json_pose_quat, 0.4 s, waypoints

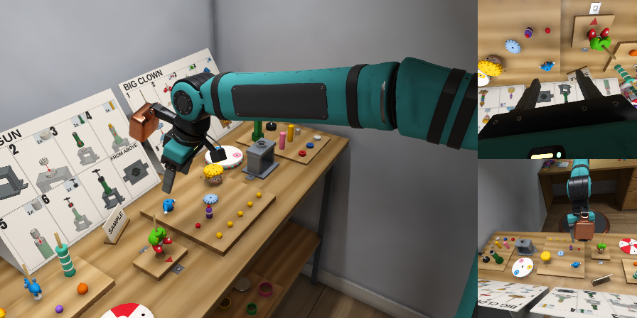R 687 187 142, 29 15 -95, -47 88 0, 69. Camera 50 528 645, 65 -54 -54, -64 -77 -1
{"arm": {"position": [0.687, 0.187, 0.142], "rotation": [0.160, -0.238, 0.957, 0.040], "gripper": 0.069}}

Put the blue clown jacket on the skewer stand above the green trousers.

{"arm": {"position": [0.745, 0.170, 0.049], "rotation": [0.160, -0.287, 0.943, 0.050]}}
